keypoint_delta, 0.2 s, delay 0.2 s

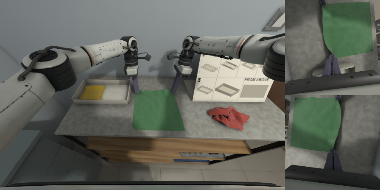R 191 431 420, -12 98 -18, 2 19 98, 2. L -33 431 415, 11 98 -18, -1 -18 -98, 2. Base. Head 0 49. Camera 1356, 0 75 66, 100 0 0

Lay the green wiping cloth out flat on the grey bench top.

R500503504501502506501500497 L501504504499502506499500498 B500500500
